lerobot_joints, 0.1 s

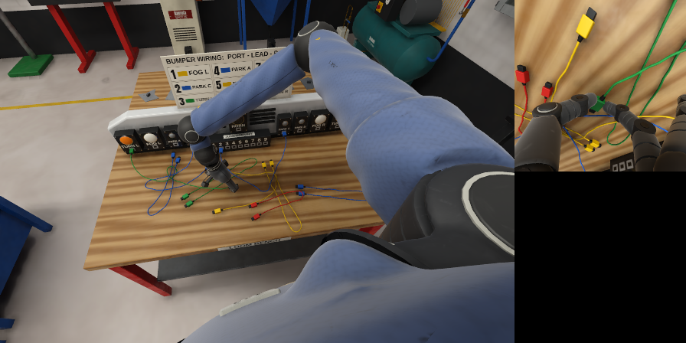R joints 84 30 -118 102 -74 -15 147, 662 -217 912, -2 -24 -97, 96 28 -9, 65, tips 0 -17 174, 15 126 155, -15 16 178. Torso joints 945. Base. Head -30 53. Camera 123 -44 1752, 52 -31 -80, -51 -86 0
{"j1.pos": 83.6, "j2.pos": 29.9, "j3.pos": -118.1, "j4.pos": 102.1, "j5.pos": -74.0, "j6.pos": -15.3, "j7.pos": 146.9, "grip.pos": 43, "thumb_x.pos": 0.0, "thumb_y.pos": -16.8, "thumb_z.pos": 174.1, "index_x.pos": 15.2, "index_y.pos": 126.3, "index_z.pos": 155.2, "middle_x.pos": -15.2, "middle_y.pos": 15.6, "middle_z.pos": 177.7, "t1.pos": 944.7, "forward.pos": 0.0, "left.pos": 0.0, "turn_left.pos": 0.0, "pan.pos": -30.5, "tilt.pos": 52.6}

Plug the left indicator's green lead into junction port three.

{"j1.pos": 84.1, "j2.pos": 30.1, "j3.pos": -117.8, "j4.pos": 102.5, "j5.pos": -74.8, "j6.pos": -14.7, "j7.pos": 147.2, "grip.pos": 33, "thumb_x.pos": 0.0, "thumb_y.pos": -11.1, "thumb_z.pos": 172.4, "index_x.pos": 15.2, "index_y.pos": 126.3, "index_z.pos": 155.2, "middle_x.pos": -15.2, "middle_y.pos": 7.2, "middle_z.pos": 174.8, "t1.pos": 944.6, "forward.pos": 0.0, "left.pos": 0.0, "turn_left.pos": 0.0, "pan.pos": -30.4, "tilt.pos": 52.6}
